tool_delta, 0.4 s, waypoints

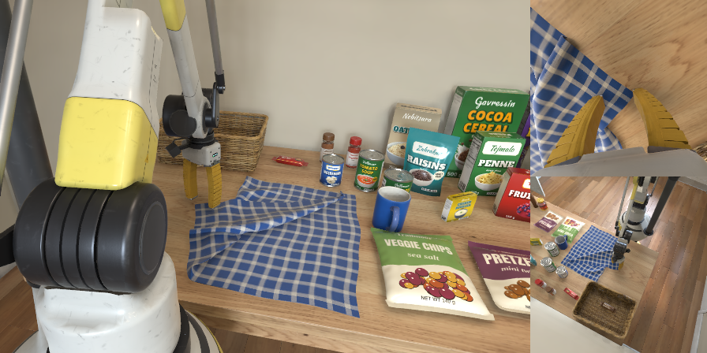R -141 495 809, 0 100 -1, -84 0 54, 56. Camera 1284, 2 46 89, 100 -5 0

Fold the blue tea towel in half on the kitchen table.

R496500522500500500499
